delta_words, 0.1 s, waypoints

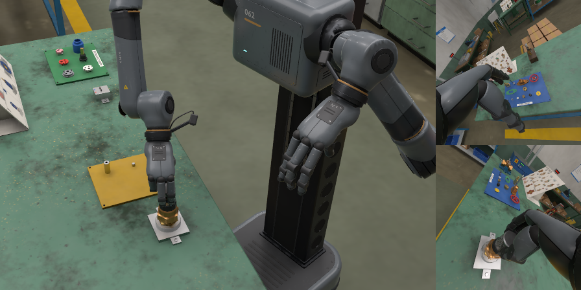R -103 987 1031, 1 100 0, 6 0 -100, 33, tips 17 22 123, 26 71 124, 6 70 124, -14 42 56. L 182 676 788, 0 100 0, 73 0 68, 96, tips 17 13 122, 29 -106 123, 6 -107 125, -18 -107 121. Base. Camera 1106, 1 63 78, 100 -2 0

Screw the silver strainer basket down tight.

R away 1 cw 24 tipleft 1 close 15t503520495i499489498m500493498r500499501 L right 1 near 1 tipaway 0
